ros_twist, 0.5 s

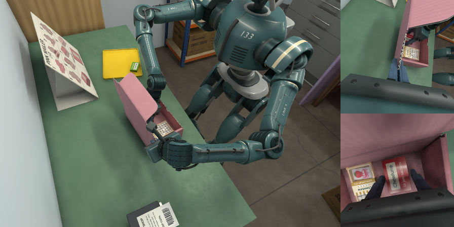R 502 -42 20, 31 0 -95, 1 -100 0, 69. L 566 162 166, -5 -67 -74, -100 0 7, 3. Base. Camera 767 487 823, -38 -49 -79, -84 54 7

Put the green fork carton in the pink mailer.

right_twist: {linear: {x: -0.040, y: -0.006, z: 0.126}, angular: {x: 0.00, y: 0.01, z: 0.01}}
right_gripper: {position: 0.073}
left_twist: {linear: {x: 0.000, y: 0.000, z: 0.000}, angular: {x: 0.00, y: 0.00, z: 0.00}}
left_gripper: {position: 0.004}
cmd_vel: {linear: {x: 0.000, y: 0.000}, angular: {z: 0.000}}
